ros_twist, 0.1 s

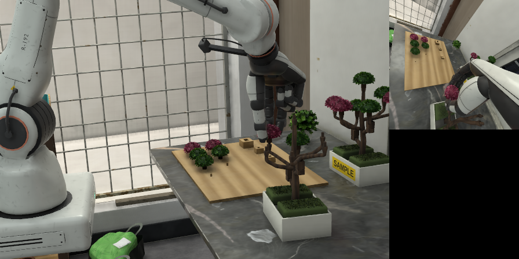R 599 11 194, 0 -3 -100, 57 82 -3, 45, tips 21 30 176, 34 96 178, 9 97 178, -15 61 80, -32 59 72. Base. Camera 289 -1169 544, 11 96 -27, 99 -13 -6

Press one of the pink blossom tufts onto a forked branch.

twist: {linear: {x: 0.003, y: -0.004, z: -0.020}, angular: {x: 0.00, y: 0.00, z: 0.00}}
gripper: {position: 0.031}
thumb: {thumb_x: 0.000, thumb_y: 0.000, thumb_z: 0.000}
index: {index_x: 0.000, index_y: 0.000, index_z: 0.000}
middle: {middle_x: 0.000, middle_y: 0.000, middle_z: 0.000}
ring: {ring_x: 0.000, ring_y: 0.000, ring_z: 0.000}
little: {little_x: 0.000, little_y: 0.000, little_z: 0.000}
cmd_vel: {linear: {x: 0.000, y: 0.000}, angular: {z: 0.00}}
